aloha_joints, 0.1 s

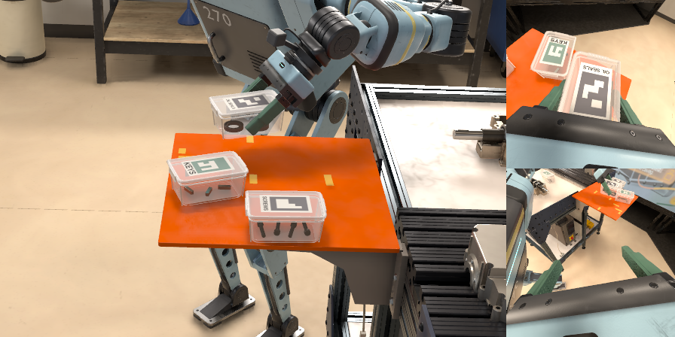R joints 103 27 -29 132 -83 88 4, 341 -34 1204, 15 80 -58, 96 1 26, 110. L joints -2 95 40 99 -70 54 -19, 544 477 1079, 65 -34 -68, -47 -88 0, 77. Torso joints 405. Camera 1505 1402 1724, -63 -60 -49, -70 71 4
[-0.042, 1.660, 0.691, 1.723, -1.223, 0.950, -0.334, 0.70, 1.795, 0.469, -0.503, 2.312, -1.457, 1.544, 0.065, 1.00, 0.405]

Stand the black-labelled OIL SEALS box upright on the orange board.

[-0.088, 1.643, 0.651, 1.736, -1.193, 0.882, -0.417, 0.63, 1.794, 0.470, -0.502, 2.312, -1.457, 1.543, 0.065, 1.00, 0.405]
